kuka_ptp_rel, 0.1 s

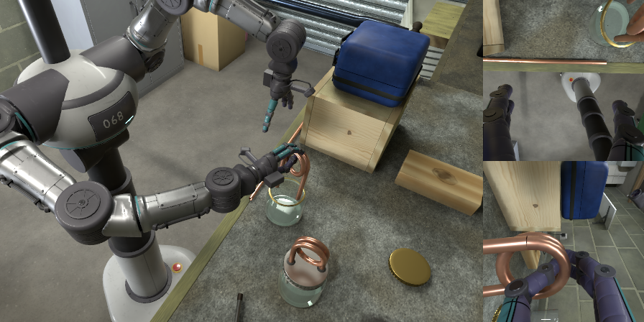R joints 78 7 98 62 -18 -13 -91, 470 137 177, 38 93 -2, -8 5 100, 0, tips 0 -6 95, 8 4 97, -8 4 97. L joints 147 -3 -10 81 9 -67 80, 384 210 184, 0 0 -100, 0 -100 0, 83, tips 0 50 96, 8 -49 97, -8 -49 97. Torso joints 421. Camera 630 -330 652, -36 59 -72, 84 55 2

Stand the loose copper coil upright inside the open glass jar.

R: PTP_REL {A1 -0.47, A2 -0.21, A3 0.29, A4 -0.41, A5 -0.13, A6 -0.24, A7 -0.43}
